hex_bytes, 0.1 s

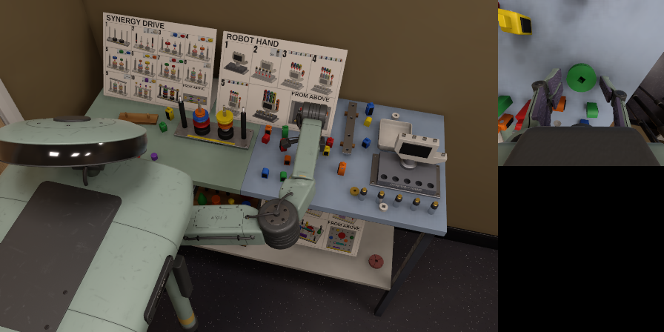R 180 1148 885, 0 100 0, 2 0 -100, 65. Base. Camera 1175, 0 79 61, 100 0 0

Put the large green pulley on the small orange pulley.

7FD7FF809800800800747800800800
